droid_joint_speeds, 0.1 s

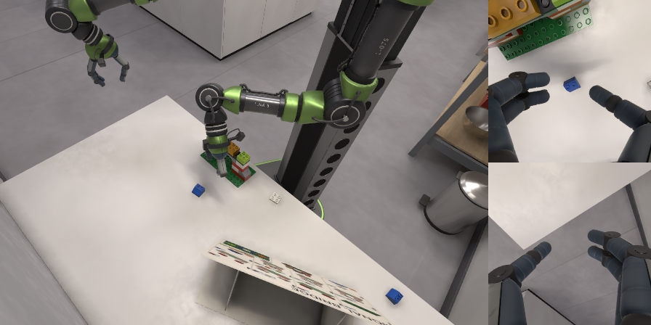R joints 0 51 24 -1 -116 -1, 646 -227 963, -1 0 -100, 100 1 -1, 46, tips 0 -33 146, 12 31 146, -12 31 146. L joints -25 -6 94 -36 -105 -68, 391 143 871, 0 -1 -100, -2 100 -1, 45, tips 0 31 129, 12 -30 131, -12 -31 130. Torso joints 776. Base. Camera 567 662 1629, -28 -54 -80, -94 33 11

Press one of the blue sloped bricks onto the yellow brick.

[0.00, -0.01, 0.03, 0.00, -0.02, 0.00, 0.63, 0.000, 0.000, 0.000, 0.000, 0.000, 0.000, 0.000, 0.000, 0.000, 0.26, 0.47, -0.84, 0.38, -0.14, 0.95, 0.64, 0.000, 0.000, 0.000, 0.000, 0.000, 0.000, 0.000, 0.000, 0.000, 0.000, 0.000, 0.000, 0.00]
